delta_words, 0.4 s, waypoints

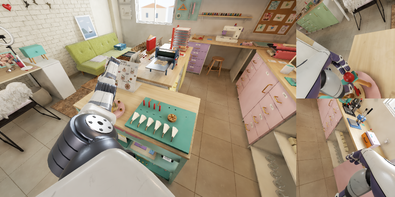R 446 297 104, 0 100 0, 93 0 38, 96, tips 15 -12 123, 21 106 124, 4 106 125, -13 107 122, -28 104 102. L -346 516 720, 0 100 0, 97 0 25, 29, tips 15 -25 124, 23 -69 125, 6 -69 125, -10 -40 66, -21 -39 59. Head 51 42. Camera 720, 0 67 74, 100 0 0

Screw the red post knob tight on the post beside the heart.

R right 0 L left 1 cw 2 close 8t500496500i500504500m500505500l500500500
